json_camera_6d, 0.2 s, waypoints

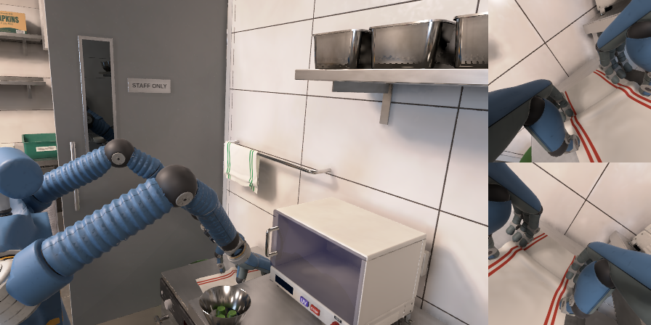R 39 524 1365, -4 97 23, 86 -8 51, 55, tips 26 35 198, 37 115 200, 7 115 199, -22 115 194. L -59 476 1549, -4 97 23, -92 5 -38, 55, tips 27 -34 198, 37 -115 199, 7 -115 199, -22 -116 194. Camera 859, 4 -97 -23
{"right": {"position": [0.039, 0.524, 1.365], "rotation": [-0.514, -0.221, 0.829, 0.857, -0.084, 0.509], "gripper": 0.055, "thumb": [0.026, 0.035, 0.198], "index": [0.037, 0.115, 0.200], "middle": [0.007, 0.115, 0.199], "ring": [-0.022, 0.115, 0.194]}, "left": {"position": [-0.059, 0.476, 1.549], "rotation": [0.382, 0.230, -0.895, -0.923, 0.051, -0.381], "gripper": 0.055, "thumb": [0.027, -0.034, 0.198], "index": [0.037, -0.115, 0.199], "middle": [0.007, -0.115, 0.199], "ring": [-0.022, -0.116, 0.194]}}

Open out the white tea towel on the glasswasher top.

{"right": {"position": [0.041, 0.523, 1.366], "rotation": [-0.514, -0.221, 0.829, 0.857, -0.084, 0.509], "gripper": 0.055, "thumb": [0.027, 0.035, 0.198], "index": [0.036, 0.115, 0.200], "middle": [0.007, 0.116, 0.199], "ring": [-0.021, 0.115, 0.194]}, "left": {"position": [-0.057, 0.475, 1.550], "rotation": [0.382, 0.230, -0.895, -0.923, 0.051, -0.381], "gripper": 0.054, "thumb": [0.027, -0.035, 0.198], "index": [0.037, -0.115, 0.199], "middle": [0.007, -0.115, 0.200], "ring": [-0.022, -0.116, 0.194]}}
